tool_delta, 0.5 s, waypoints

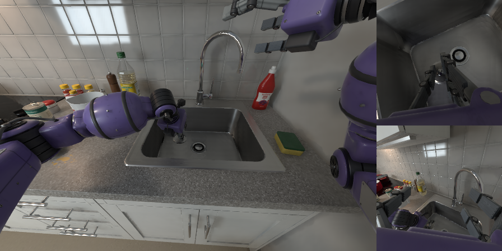R 134 -6 383, -53 19 83, 84 30 46, 128. L -41 386 460, 13 86 49, 97 0 -26, 19. Head 3 37. Camera 528, 0 60 80, 100 0 0

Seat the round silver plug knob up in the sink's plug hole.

R500500500 L517566563500500500496
